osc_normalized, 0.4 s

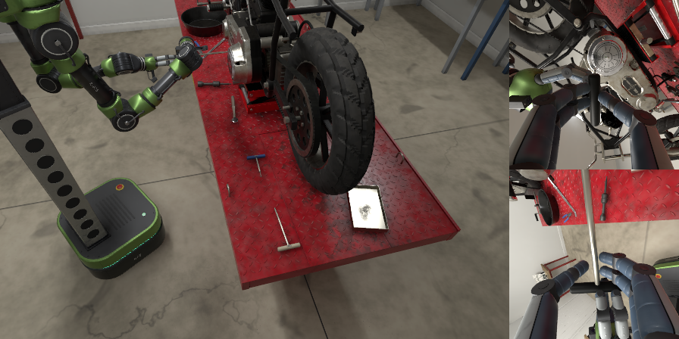R 597 -124 1081, 36 61 -71, -35 -61 -71, 14, tips 0 -16 146, 12 15 147, -12 15 147. L 549 -106 1067, 87 -50 0, 38 66 -64, 10, tips 0 14 145, 12 -14 145, -12 -11 146. Base. Camera -165 -1317 1906, 47 46 -76, 72 -70 2

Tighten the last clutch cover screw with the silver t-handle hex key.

[0.004, -0.002, -0.014, 0.000, 0.000, 0.000, 0.91, 0.000, 0.030, -0.001, 0.000, -0.029, 0.000, 0.000, -0.033, 0.000, 0.000, 0.000, 0.000, 0.000, 0.000, 0.000, 1.00, 0.000, -0.028, -0.011, 0.000, 0.028, -0.008, 0.000, 0.029, -0.014, 0.000, 0.000, 0.000]
